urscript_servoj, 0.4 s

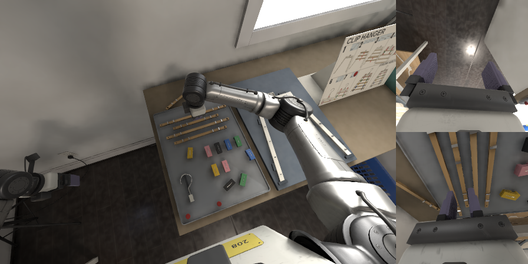R joints 58 27 -67 100 63 -101 -27, 505 -101 88, 0 0 -100, -100 -2 0, 26. L joints 3 68 -11 112 66 -91 24, 386 472 58, 0 0 -100, 0 -100 0, 94. Torso joints 367. Base. Head -18 69. Camera 213 -17 651, 35 -11 -93, -31 -95 0
servoj([1.0187, 0.4753, -1.1749, 1.7451, 1.1034, -1.7577, -0.4648]) # right
rq_move(184) # right
servoj([0.0480, 1.1849, -0.2006, 1.9461, 1.1590, -1.5812, 0.4227]) # left
rq_move(0) # left
set_torso([0.367])
set_base([0.000, 0.000, 0.0000])
set_head([-0.3138, 1.1983])

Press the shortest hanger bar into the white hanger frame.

servoj([1.0203, 0.4750, -1.1696, 1.7465, 1.1053, -1.7636, -0.4652]) # right
servoj([0.0462, 1.1859, -0.1933, 1.9517, 1.1622, -1.5876, 0.4250]) # left
set_torso([0.357])
set_base([0.000, 0.000, 0.0001])
